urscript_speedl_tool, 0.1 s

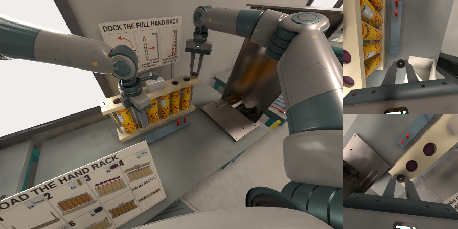R 138 336 648, 0 100 0, -92 0 39, 29. L -127 391 312, 0 100 0, 69 0 -72, 29. Base. Camera 623, 0 73 68, 100 0 0

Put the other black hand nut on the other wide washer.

speedl(in_tool([0.000, 0.000, 0.000, 0.00, 0.00, 0.00]), a=5) # right
rq_move(226) # right
speedl(in_tool([-0.053, -0.087, -0.118, 0.03, -0.02, -1.74]), a=5) # left
rq_move(226) # left
set_base([0.000, 0.000, 0.00])
